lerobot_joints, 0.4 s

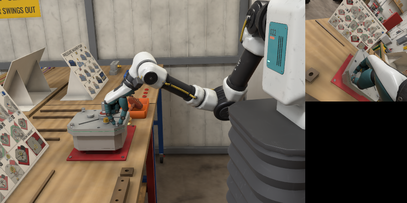R joints 7 27 118 16 -87 16, 456 -350 1020, 0 -6 -100, 99 -12 1, 0, tips 15 36 124, 16 58 126, 7 44 65, -10 41 58, -21 40 53. Torso joints 462. Base. Camera 420 696 1442, -8 -94 -32, -99 10 -4
{"j1.pos": 7.0, "j2.pos": 26.5, "j3.pos": 118.2, "j4.pos": 15.7, "j5.pos": -87.0, "j6.pos": 15.9, "grip.pos": 0, "thumb_x.pos": 14.8, "thumb_y.pos": 35.6, "thumb_z.pos": 123.9, "index_x.pos": 15.7, "index_y.pos": 58.0, "index_z.pos": 125.6, "middle_x.pos": 6.7, "middle_y.pos": 44.1, "middle_z.pos": 65.4, "ring_x.pos": -9.5, "ring_y.pos": 40.9, "ring_z.pos": 57.6, "little_x.pos": -21.4, "little_y.pos": 40.4, "little_z.pos": 52.7, "t1.pos": 461.9, "forward.pos": 0.0, "left.pos": 0.0, "turn_left.pos": 0.0}

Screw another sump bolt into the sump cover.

{"j1.pos": 10.7, "j2.pos": 10.9, "j3.pos": 113.6, "j4.pos": -16.5, "j5.pos": -96.2, "j6.pos": 59.3, "grip.pos": 0, "thumb_x.pos": 17.0, "thumb_y.pos": 50.9, "thumb_z.pos": 118.5, "index_x.pos": 18.8, "index_y.pos": 40.4, "index_z.pos": 118.9, "middle_x.pos": 6.7, "middle_y.pos": 44.1, "middle_z.pos": 63.1, "ring_x.pos": -10.5, "ring_y.pos": 41.9, "ring_z.pos": 56.6, "little_x.pos": -21.3, "little_y.pos": 41.0, "little_z.pos": 51.2, "t1.pos": 461.9, "forward.pos": 0.0, "left.pos": 0.2, "turn_left.pos": 0.0}
